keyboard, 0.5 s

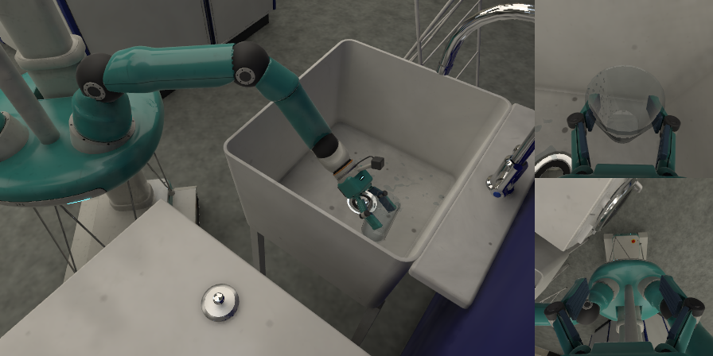R -543 336 385, 0 100 0, -99 0 -10, 96. L 256 838 513, 62 47 -63, -63 -20 -75, 67. Camera 980, -3 79 61, 100 4 0

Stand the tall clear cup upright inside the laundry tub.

L> d3 f57 s5 i8 e2 l6 x9
